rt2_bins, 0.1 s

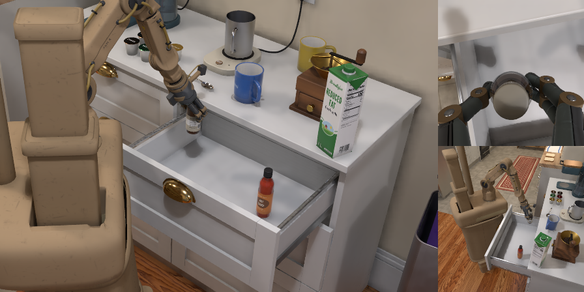R 287 -295 807, 29 -38 -88, -80 -60 -1, 31, tips 0 -24 122, 10 21 122, -10 23 123. Camera -1171 -133 1738, 81 -13 -58, -12 -99 5

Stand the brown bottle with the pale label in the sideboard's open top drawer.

0 125 128 110 127 128 126 214 128 128 128 128 128 128 128 128 128
